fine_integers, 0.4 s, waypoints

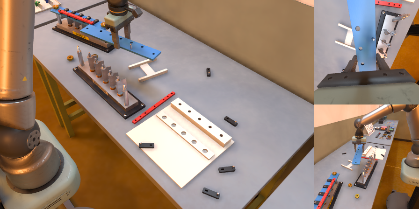R 521 197 196, 1 1 -100, -96 -28 -1, 56. Camera 24 -570 782, 46 52 -72, 75 -66 -1
52105,19695,19559,-24998,18849,-2,5573

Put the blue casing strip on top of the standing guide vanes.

48923,19518,16041,-22275,22102,25,4571
